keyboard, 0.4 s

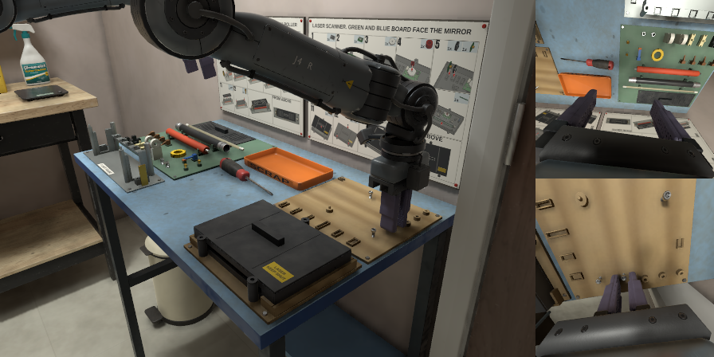R 208 365 607, 0 100 0, 79 0 62, 17. L -164 150 956, 16 98 10, -53 0 85, 94. Base. Camera 385, -1 41 91, 100 3 0

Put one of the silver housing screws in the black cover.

R> z14
